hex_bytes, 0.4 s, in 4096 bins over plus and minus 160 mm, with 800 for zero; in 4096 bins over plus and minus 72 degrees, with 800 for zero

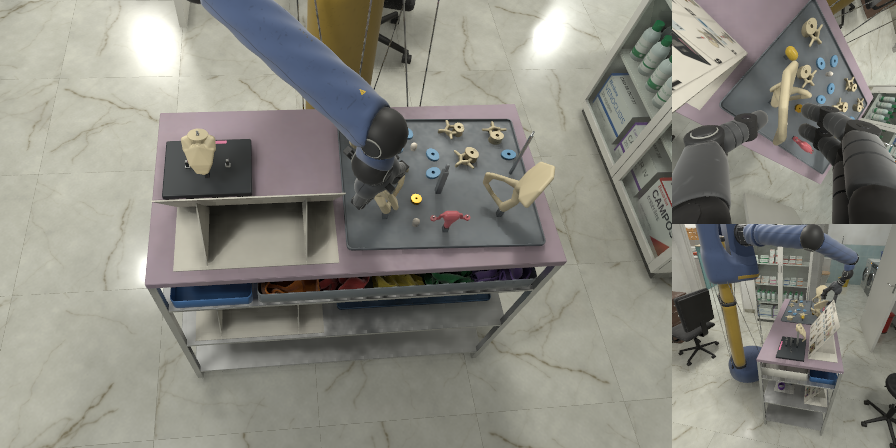R 170 1067 737, 19 88 43, 67 -44 60, 42, tips 0 -33 176, 15 32 178, -15 32 179. Base. Camera 2159, 5 86 51, 100 -6 0

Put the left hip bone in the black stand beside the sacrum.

7FF7FC951800800800B89800800800800800800800800800800800800
